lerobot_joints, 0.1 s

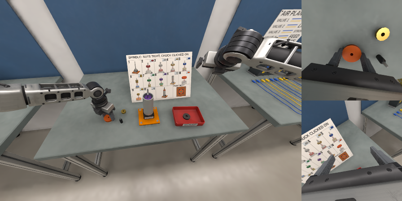R joints 89 57 -83 115 44 -83 -104, 548 -278 285, 73 -23 -65, -30 -95 0, 110. L joints 81 45 -109 88 83 -65 22, 466 251 14, 1 0 -100, -39 -92 -1, 54. Torso joints 487. Base. Head 0 46. Camera 121 0 511, 70 0 -72, 0 -100 0
{"right_j1.pos": 88.9, "right_j2.pos": 57.4, "right_j3.pos": -82.9, "right_j4.pos": 115.2, "right_j5.pos": 44.0, "right_j6.pos": -82.8, "right_j7.pos": -104.2, "right_grip.pos": 100, "left_j1.pos": 80.5, "left_j2.pos": 45.4, "left_j3.pos": -108.5, "left_j4.pos": 88.2, "left_j5.pos": 83.0, "left_j6.pos": -64.6, "left_j7.pos": 22.4, "left_grip.pos": 49, "t1.pos": 487.0, "forward.pos": 0.0, "left.pos": 0.0, "turn_left.pos": 0.0, "pan.pos": 0.0, "tilt.pos": 46.0}

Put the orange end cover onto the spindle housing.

{"right_j1.pos": 88.9, "right_j2.pos": 57.5, "right_j3.pos": -82.8, "right_j4.pos": 115.3, "right_j5.pos": 44.0, "right_j6.pos": -82.8, "right_j7.pos": -104.2, "right_grip.pos": 100, "left_j1.pos": 81.8, "left_j2.pos": 46.2, "left_j3.pos": -107.6, "left_j4.pos": 89.6, "left_j5.pos": 84.3, "left_j6.pos": -66.4, "left_j7.pos": 23.2, "left_grip.pos": 38, "t1.pos": 487.0, "forward.pos": 0.0, "left.pos": 0.0, "turn_left.pos": 0.0, "pan.pos": -0.1, "tilt.pos": 45.9}
